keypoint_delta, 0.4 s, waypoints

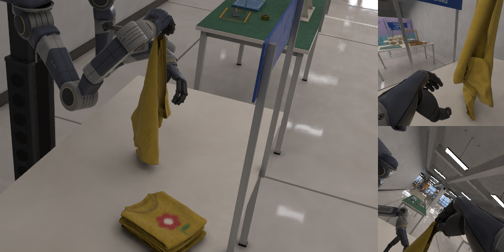R -34 545 1525, 28 66 69, 24 -75 62, 0, tips 13 38 125, 21 49 125, 4 49 126, -12 47 122, -28 49 109. L 12 859 1678, -25 78 -57, -78 19 60, 56, tips 15 -11 124, 21 -82 125, 4 -82 125, -12 -83 122, -27 -85 109. Base. Camera 1051, 5 50 86, 99 -11 0

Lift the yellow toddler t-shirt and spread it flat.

R498500501506499498507499498t506535483i498481491m501489494r500500500l500501500 L499502501503498495497500501t500496500i500504500m500504500r500504500l500505500 B500500500
